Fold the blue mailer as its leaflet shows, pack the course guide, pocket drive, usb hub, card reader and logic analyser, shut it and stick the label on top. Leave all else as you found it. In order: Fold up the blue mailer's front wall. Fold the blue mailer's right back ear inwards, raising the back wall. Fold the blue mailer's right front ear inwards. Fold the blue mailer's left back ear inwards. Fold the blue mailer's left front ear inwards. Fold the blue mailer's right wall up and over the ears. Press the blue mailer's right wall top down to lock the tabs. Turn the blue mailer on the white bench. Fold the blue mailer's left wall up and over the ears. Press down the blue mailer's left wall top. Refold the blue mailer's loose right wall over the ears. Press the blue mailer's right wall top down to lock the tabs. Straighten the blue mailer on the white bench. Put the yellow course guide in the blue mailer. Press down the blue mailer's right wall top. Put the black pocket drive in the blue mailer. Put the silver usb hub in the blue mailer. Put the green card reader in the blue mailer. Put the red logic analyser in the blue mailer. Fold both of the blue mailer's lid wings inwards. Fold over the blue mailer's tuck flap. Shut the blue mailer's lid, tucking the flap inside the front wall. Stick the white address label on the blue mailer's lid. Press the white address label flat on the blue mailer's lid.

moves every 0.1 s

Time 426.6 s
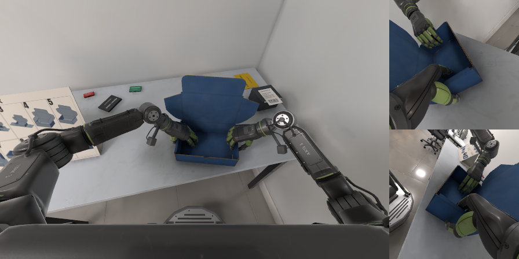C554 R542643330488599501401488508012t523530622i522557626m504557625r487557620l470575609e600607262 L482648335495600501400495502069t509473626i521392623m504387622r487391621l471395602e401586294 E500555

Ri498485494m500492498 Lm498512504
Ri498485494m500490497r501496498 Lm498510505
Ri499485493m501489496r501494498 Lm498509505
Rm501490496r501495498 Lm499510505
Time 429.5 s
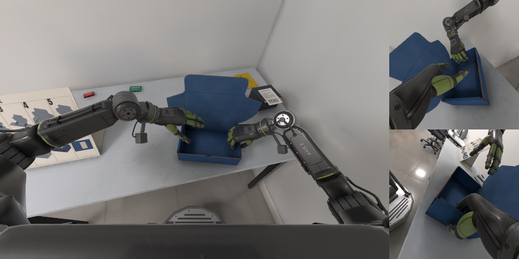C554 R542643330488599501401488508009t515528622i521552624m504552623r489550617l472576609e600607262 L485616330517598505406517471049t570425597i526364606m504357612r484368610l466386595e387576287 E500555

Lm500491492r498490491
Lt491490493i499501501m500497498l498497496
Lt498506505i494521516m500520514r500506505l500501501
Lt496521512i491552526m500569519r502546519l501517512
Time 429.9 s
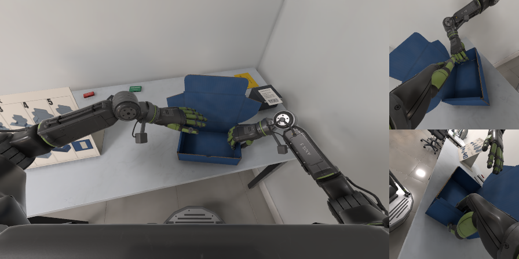C554 R542643330488599501401488508009t515528622i521552624m504552623r489550617l472576609e600607262 L485616330517598505406517471023t558399577i524367608m504354610r483361603l460378586e387576287 E500555

Lt485535512i493577519m501598485r505588501l509559515
Lt472543502i498564504m502577457r507585462l516578485
Lt472537496m502534458r506548447l514558462
Lt480524493m501507481l511522465
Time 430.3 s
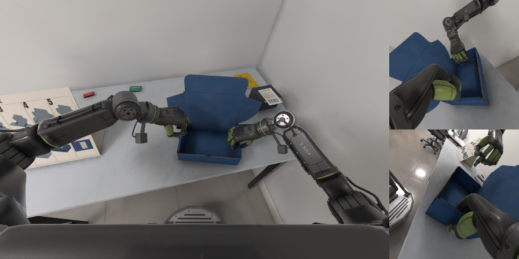C554 R542643330488599501401488508009t515528622i521552624m504552623r489550617l472576609e600607262 L485616330517598505406517471000t532444585i518451625m506455583r490459579l475459578e387576287 E500555

Lt490511497i500501500m500502493
Lt493504496i499495502m500500495r500500497l501501494
L507500497501497499500t497501497l500500496
L520501493503492497500t499501498l500499497
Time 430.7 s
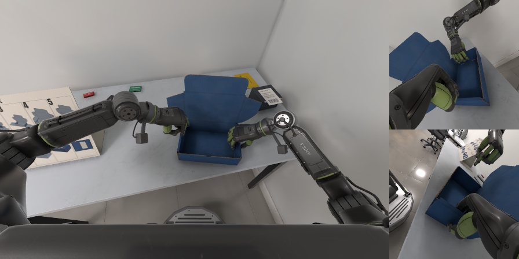C554 R542643330488599501401488508009t515528622i521552624m504552623r489550617l472576609e600607262 L486617330517598506407518469000t523455583i517451625m506456575r490460567l478462561e388577287 E500555

L530502489504489496500
L533502488504488495500t498500498
L533502488504488495500
L532502488504487495500
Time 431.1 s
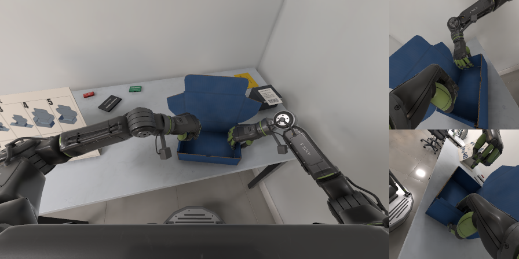C554 R542643330488599501401488508009t515528622i521552624m504552623r489550617l472576609e600607262 L499618326522597514414526455000t521456580i517452625m506456575r490460567l478461560e395587288 E500555

L532502488504487495500
L532502488504487495500
L532502488504488495500
L533503487505488495500
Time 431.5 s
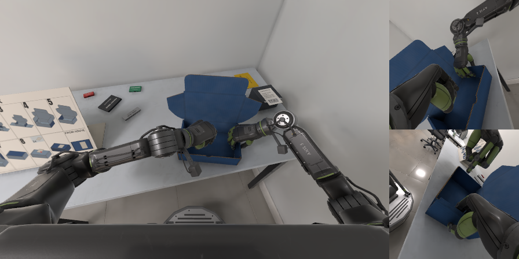C554 R542643330488599501401488508009t515528622i521552624m504552623r489550617l472576609e600607262 L514619321525594523426534442000t521456580i517452625m506456575r490460567l478461560e410602286 E500555

L532503487505487495500
L532503487504487495500
L532503487504487495500e543523483
L532502489504487495500
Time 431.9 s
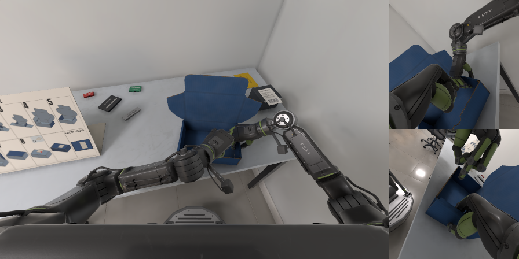C554 R542643330488599501401488508009t515528622i521552624m504552623r489550617l472576609e600607263 L528621317527590533441543431000t521456580i517452625m506456575r490460567l478461560e428615278 E500555

L531506493504490496500
L528514498
L519514502
L508507501
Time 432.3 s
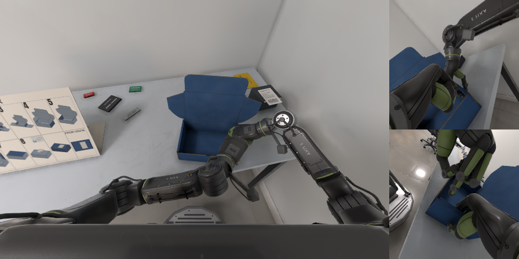C554 R542643330488599501401488508009t515528622i521552624m504552623r489550617l472576609e600607263 L539625316527588539449547428000t521456580i517452625m506456575r490460567l478461560e441619274 E500555

hold
hold
hold
hold
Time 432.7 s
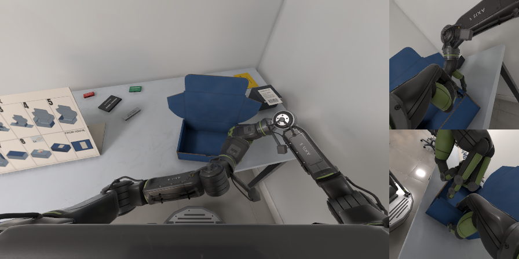C554 R542643330488599501401488508009t515528622i521552624m504552623r489550617l472576609e600607263 L540626316527588539449547428000t521456580i517452625m506456575r490460567l478461560e441619273 E500555

L499503500
L499507500
L499507499
L499505499
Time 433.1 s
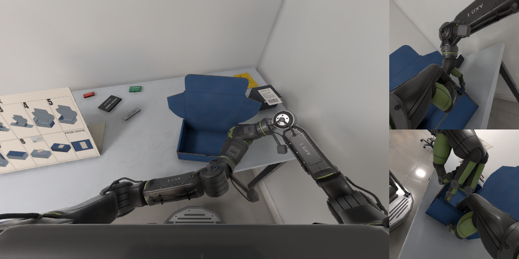C554 R542643330488599501401488508009t515528622i521552624m504552623r489550617l472576609e600607263 L540629316527588538449547428000t521456580i517452625m506456575r490460567l478461560e441619273 E500555

L499504499
L500504499
L499505499
L499507499
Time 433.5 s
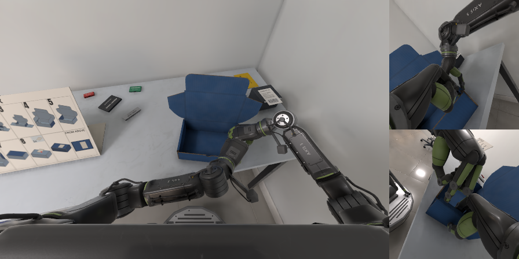C554 R542643330488599501401488508009t515528622i521552624m504552623r489550617l472576609e600607263 L540629316528588539449548428000t521456580i517452625m506456575r490460567l478461560e440620272 E500555

L499509499
L499510500
L499510500499499501500
Rt500503499 Li500502499
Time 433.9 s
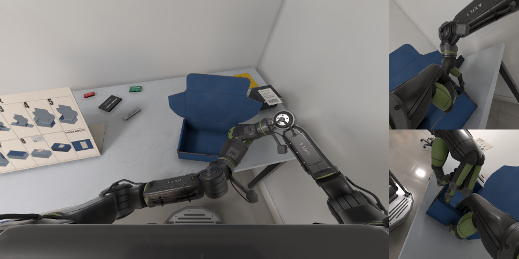C554 R542643330488599501401488508009t514528622i521552624m504552623r489550617l472576609e600607263 L541630316528587540450549429000t521456580i517451625m506456575r490460567l478461560e440620272 E500555

hold
Rt499503499
Li501506498
Li501505498
Rt499500500i500505501m500505502r500508504 Li501506498
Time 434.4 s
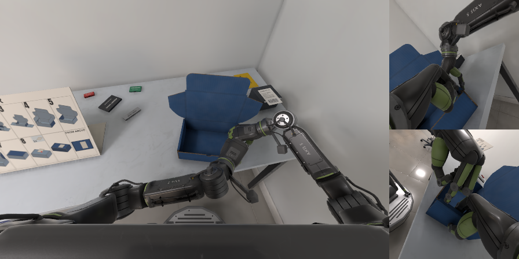C554 R542643330488599501401488508010t513528622i521552624m504552624r489550617l472576609e600607263 L541629316528587540450549429000t521456580i517451625m506456575r490460567l478461560e441620272 E500555

Rr499512506 Li501504499
Li501506498
Rt500501500r500501501 Li501504499
Rr500496498
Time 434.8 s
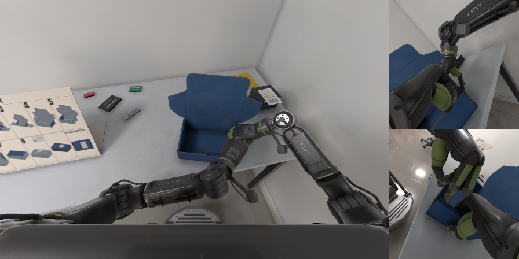C554 R542643330488599501401488508015t513527622i521557625m504557625r488560622l472576609e600607263 L541630316528587540450549428000t521456580i517451625m506456575r490460567l478461560e441620272 E500555

hold
Rt501501500
Rr500499500 Li500503499
hold
hold
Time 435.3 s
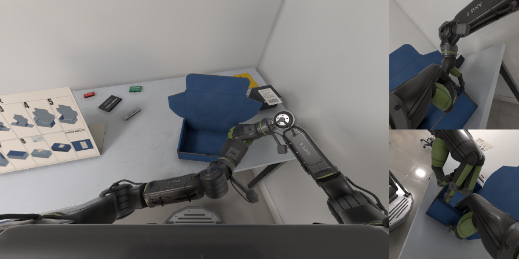C554 R542643330488599501401488508015t514527623i521557625m504557625r488556621l472576609e600607263 L541630316528587540450549428000t521456580i517451625m506456575r490460567l478461560e441620272 E500555

Li500504499
L499511500
L498512500
L498514500i501505498
L498515501
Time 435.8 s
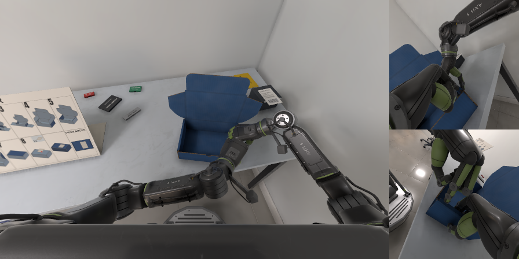C554 R542643330488599501401488508015t514527623i521557625m504557625r488556621l472576609e600607263 L541630316528587540450549429000t521456580i517451625m506456575r490460567l478461560e440620272 E500555

L498516501e498500501
L498518501i501506498
Li501505498
Li501506498
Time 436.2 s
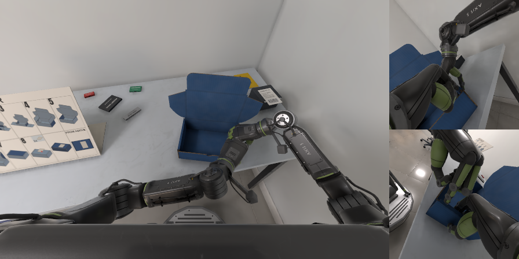C554 R542642330488599501401488508016t514526623i521557625m504557625r488556621l472576609e600607264 L541630316529586541450550429000t521456580i517450625m506456575r490460567l478461560e440620272 E500555

L498518502i501508497
Li501507498
Li501508497
Li501509497
Li501506498
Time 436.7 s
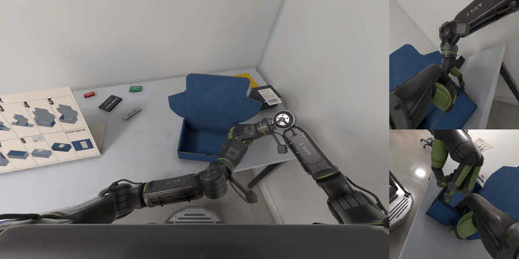C554 R542642330488599501401488508016t514526623i521557625m504557625r488556621l472576609e600607263 L541630317529586541450550429000t521456580i517451625m506456575r490460567l478461560e440620272 E500555

Li501506498
Li501507497
L499516501i501508497
L499514502i502509497
L499511502
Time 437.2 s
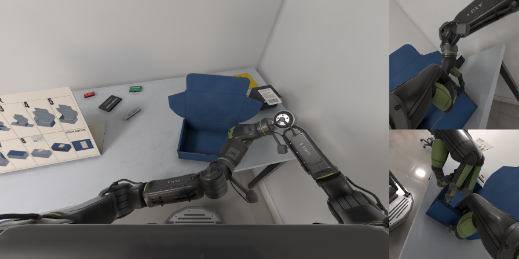C554 R542642330488599501401488508016t514527623i521557625m504557625r488556621l472576609e600607263 L541629317529587541450550429000t521456580i517452625m506456575r490460567l478461560e440620272 E500555

L499509502i502509497
L500506500i501508497
L500504499
Rt499501499 L500503499
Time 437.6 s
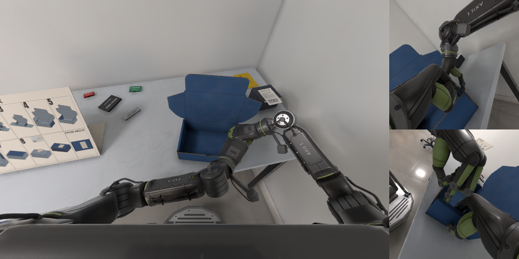C554 R542643330488599501401488508015t514527623i521557625m504557625r488556621l472576609e600607263 L541629317527588540450548428000t521456580i518454624m506456575r490460567l478461560e441620272 E500555

hold
L499503498
Li500505498
hold
Rt502502503i500489495m500489493r501487493 Li500504498
hold
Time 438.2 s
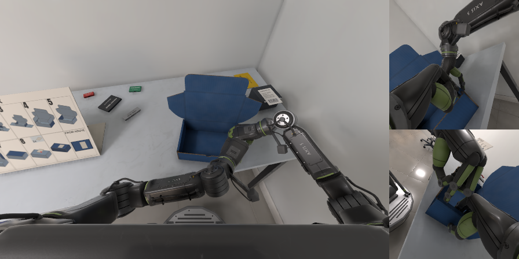C554 R542643330488599501401488508012t514527623i521554624m504554624r488553619l472576609e600607263 L541629317527588539450548428000t521456580i518455624m506456575r490460567l478461560e441620272 E500555

Ri499491495m501492494r501490494
Rt502505501i499491495m501493494r501491493 Li500502499
Rt502509499i499490494m501493493r501491492
Rt501512498i499489493m500493493r501491492 Li500501500
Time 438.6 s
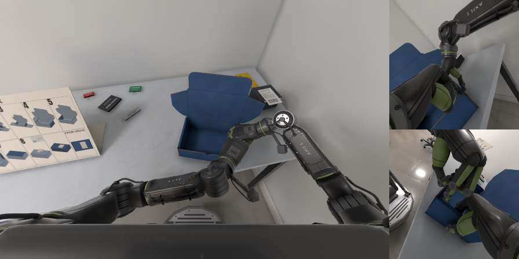C554 R542643330488599501401488508006t516524626i521546620m505545616r490543612l472576609e600607263 L541629316527588539450548428000t521457580i518455623m506456575r490460567l478461560e441620272 E500555

Rt501517495i499489493m501494493r501492492
Rt500519494i499489492r502493492 Li499499500
Rt499522493i500489492m500496497 Li500501499
hold
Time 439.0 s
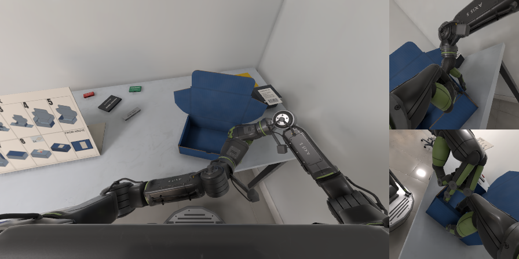C554 R542643330489599500401489508005t516523625i520544618m505543613r489540609l472576609e600607263 L541629316527588539450548428000t521456580i518455624m506456575r490460567l478461560e441620272 E500555

Li500502499
hold
hold
L498504499i500501499
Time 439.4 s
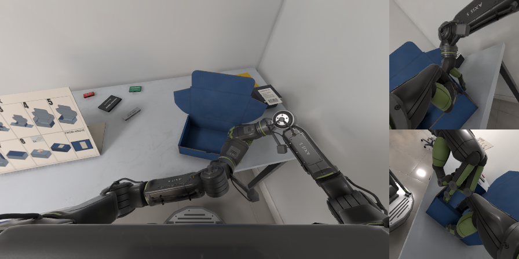C554 R542643330489599500401489508005t515523625i519543618m505543614r489540609l472576609e600607263 L541629316527588539450548428000t521456580i518455623m506456575r490460567l478461560e441620272 E500555

L498506499
L498507499i499500500
L498508498
L497509499i499499500
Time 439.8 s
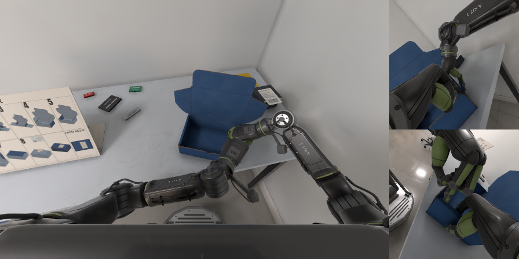C554 R542643330489599501401489508005t515523625i519543618m505543614r489540608l472576609e600607263 L541629316528587540450548428000t521456580i517453624m506456575r490460567l478461560e441620272 E500555

L497510499i499498500
L498511500i499497500
L498512500i499499500
Li499498500
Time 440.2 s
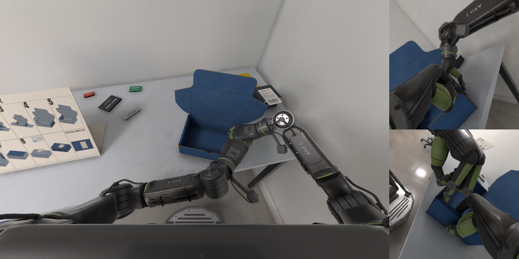C554 R542643330488599501401488508005t515523625i519543618m505543614r489540608l472576609e600607263 L541629316529587540450549429000t521456580i517453624m506456575r490460567l478461560e440620272 E500555

Li499498500
Li499497500
Li499496500
hold
Li498495501
Rt500509499i500504503m501505506r498505506
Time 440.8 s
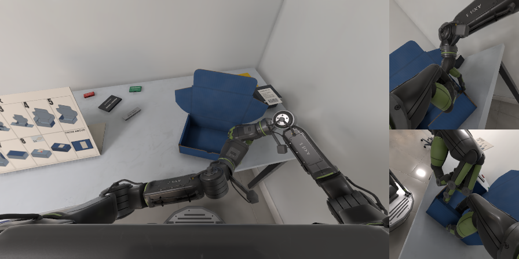C554 R542643330488599501401488508005t515523625i519543618m505543614r489540608l472576609e600607263 L541630316529587540450549429000t521456580i517452625m506456575r490460567l478461560e440620272 E500555

Rt499512499i499505504m501508507r497508507 Li498495501
Rt499515499i499506504m501510507r496510507 L498512501i498494501
Rt498517499i499506503m500504503r498506504l501499500 Li498494501
Rt499517498i499505503m500498500r500500501 Li498494501
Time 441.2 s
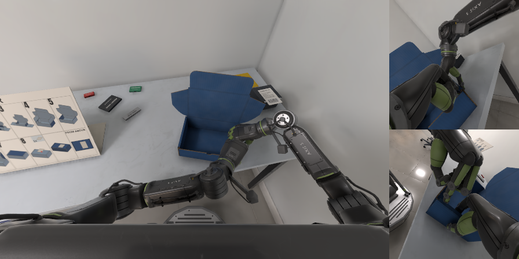C554 R542642330488599501401488508009t514527626i518550622m506552622r486548616l471576609e600607263 L541630316528587540450549429000t521456580i517450625m506456575r490460567l478461560e440620272 E500555

Rt500514497i500502502m500496498r501497499
Rt502510497i500499500r502494496
Rt503507496r503491494
Rt504505495r504490493
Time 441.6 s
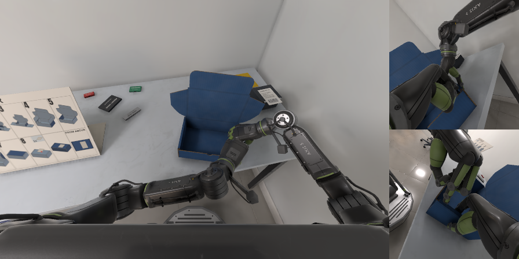C554 R542643330488599501401488508007t514527626i518549623m506550621r487547615l471575609e600607263 L541630316528587540450549429000t521456580i517449625m506456575r490460567l478461560e440620272 E500555

Rt504505494r504489492
Rt505508494i500501500
Rt504512496r503493494
hold
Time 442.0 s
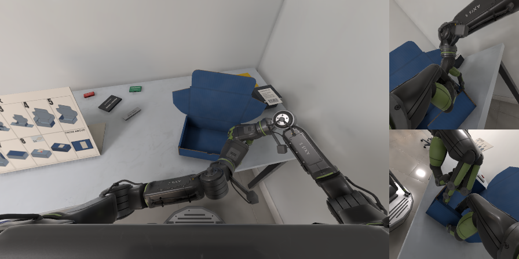C554 R542643330488599501401488508010t516524622i519548622m506549620r488542613l471575609e600607263 L541630316529587540450549429000t521456580i517449625m506456575r490460567l478461560e441620271 E500555

hold
L497511502
L497512502
L497513502
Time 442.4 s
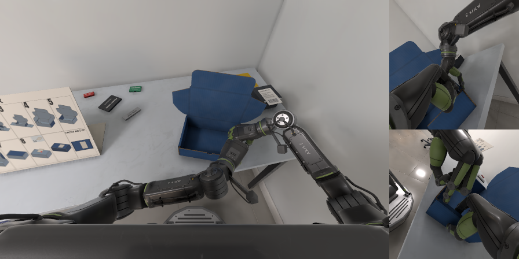C554 R542643330488599501401488508009t516525622i519548622m506549620r489543613l472575609e600607263 L541630316529587540450549429000t521456580i517449625m506456575r490460567l478461560e440620272 E500555

L497514502
L497515502
L497516502
R499498499500501500500
hold
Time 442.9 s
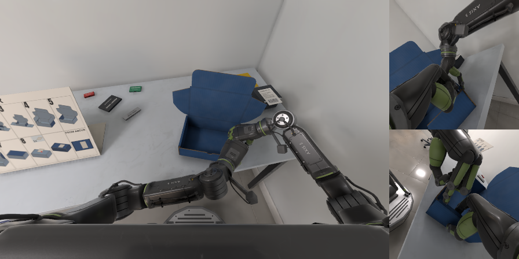C554 R542643331488599501401488508009t516525622i519548622m506549620r489543613l472575609e600607264 L541630316529587540450550429000t521456580i517448626m506456575r490460567l478461560e440620271 E500555

hold
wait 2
Rt497500500i502511503m498513505r497515508 Li499497500
Rt496501500r498515508 Li499497500
Rt495501499i502511502r498515507
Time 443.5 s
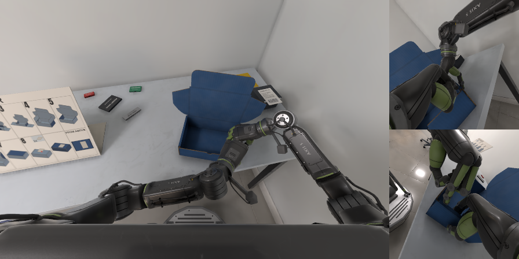C554 R542642330488599501401488508022t513523623i520558625m505561625r487555620l472575609e600607264 L541630316529587540450550429000t521456580i516448626m506456575r490460567l478461560e440620272 E500555

Rr498512504 Li499498500
Rr498505502
Rt500502500r499501501
Rt502502500 Li499499500
Rt504502500r500498499
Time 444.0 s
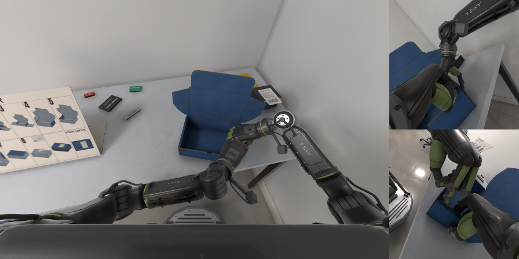C554 R542642330488599501401488509025t512523622i521562625m504562625r485561622l471575609e600607263 L541630316529587541450550429000t521456580i516448626m506456575r490460567l478461560e440620272 E500555

Rt505502500
Rt505501500
Rt504501500 Li499500499
hold
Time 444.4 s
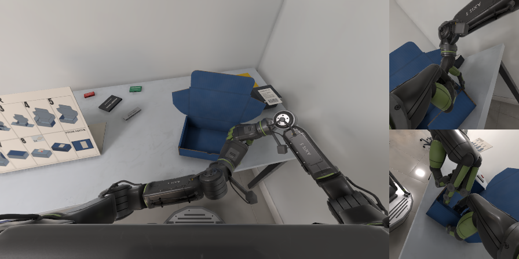C554 R542642330488599501401488509025t517523623i521562625m504562625r485560621l471575609e600607263 L541630316529587541450550429000t521456580i517448626m506456575r490460567l478461560e440620272 E500555

Rt499502500
Rt497502500
Rt495502499
R500501502t494502499
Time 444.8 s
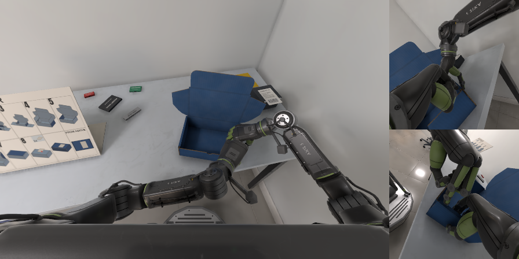C554 R542642330488599501401488509024t515523623i521562625m504562625r485560621l471575609e600607263 L541630316529587541450550429000t521456580i517449625m506456575r490460567l478461560e440620272 E500555

Rt494503499 Li500500499
R500500502
Rt499502500
Rt502501500
Rt504501500 L499513502i500501499
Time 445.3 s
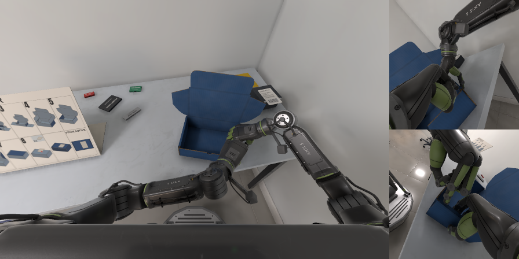C554 R542643331488599501401488509024t512523622i521562625m504562625r485560621l471575609e600607264 L541630316529587541450550429000t521456580i517449625m506456575r490460567l478461560e440620272 E500555

Rt505501500 L499509501
Rt506501500 L499504501
L499500501e501497506
Rt501501500 L500496500
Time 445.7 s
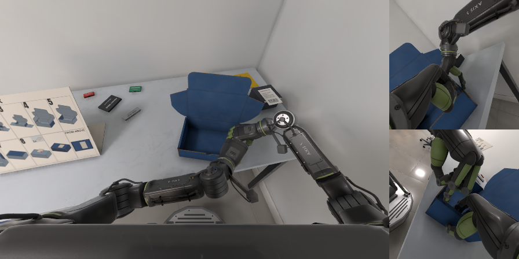C554 R542643330488599501401488509023t518524623i521562625m504562625r485560621l471575609e600607263 L540630316527588539450548428000t521456580i517452625m506456575r490460567l478461560e440620272 E500555

Rt498501500 L500493499i499498500
Rt497501500 L497487497
L493482497i499498501
L492484498i500499500
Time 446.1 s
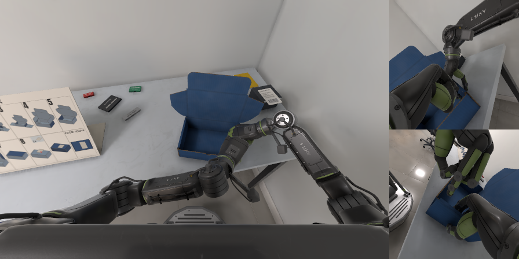C554 R542643330488599501401488509023t516524623i521562625m504562625r485560621l471575609e600607263 L539624315527588539449547428000t521456580i517452625m506456575r490460567l478461560e440619273 E500555

hold
Rt499500500 L498498499
Li500502500
hold
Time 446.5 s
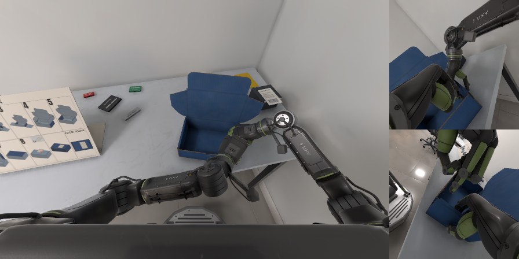C554 R542643330488599501401488509023t515524623i521562625m504562625r485560621l471575609e600607263 L538624315527588539449547428000t521456580i517453624m506456575r490460567l478461560e440619274 E500555

hold
L484488492i500499500
L468479486
Rr500501500 L459480486499500500500e469497499
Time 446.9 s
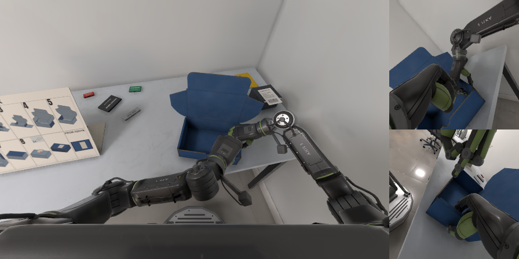C554 R542643330488599501401488509023t515524623i521562625m504562625r485560621l471575609e600607263 L530618312527588539450547428000t521456580i517453624m506456575r490460567l478461560e435619273 E500555

Rr501501500 L456488490499499501500
L453494495498499502500
L451498496497499502500
L450499496498499502500e450485490
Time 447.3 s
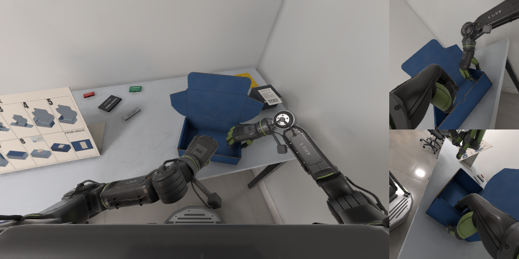C554 R542643330488599501401488509023t515524623i521562625m504562625r486561621l472575609e600607263 L510616309525590536450544426000t521456580i517452624m506456575r490460567l478461560e418616270 E500555

L451501496498499502500
L463501498498499501500
L482501499
hold
